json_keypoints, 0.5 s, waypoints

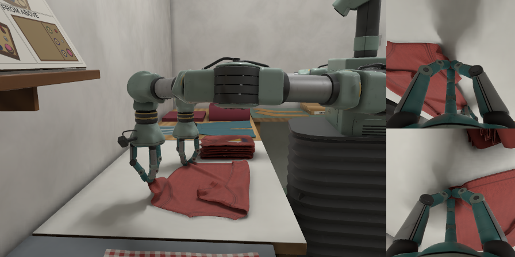R 585 -50 17, 1 0 -100, -80 60 0, 3, tips 0 -7 148, 9 6 147, -9 6 147. L 614 261 68, 1 1 -100, 99 16 1, 2, tips 0 8 148, 8 -5 147, -8 -4 146. Base. Camera 305 1071 368, 21 -96 -20, -98 -22 -2
{"right": {"points": [584.6, -50.5, 137.0, 594.6, -56.9, 17.1, 576.4, -43.1, 17.0], "thumb": [0.0, -6.7, 147.8], "index": [8.7, 5.6, 146.7], "middle": [-9.4, 6.2, 146.5]}, "left": {"points": [613.4, 260.9, 187.7, 624.9, 263.2, 67.8, 603.4, 259.7, 67.7], "thumb": [0.0, 8.4, 147.7], "index": [7.8, -4.7, 146.9], "middle": [-8.2, -4.0, 146.5]}, "base": [0.0, 0.0, 0.000]}

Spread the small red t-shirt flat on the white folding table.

{"right": {"points": [564.5, -56.1, 153.8, 591.9, -69.4, 35.6, 556.1, -42.2, 32.8], "thumb": [0.0, 17.8, 131.4], "index": [-19.5, -11.6, 124.4], "middle": [18.7, -10.5, 124.9]}, "left": {"points": [580.6, 259.9, 220.2, 611.9, 262.4, 102.0, 564.8, 258.4, 99.0], "thumb": [0.0, -16.6, 131.7], "index": [-21.1, 12.1, 123.9], "middle": [21.1, 12.3, 123.7]}, "base": [-0.1, 0.0, 0.000]}
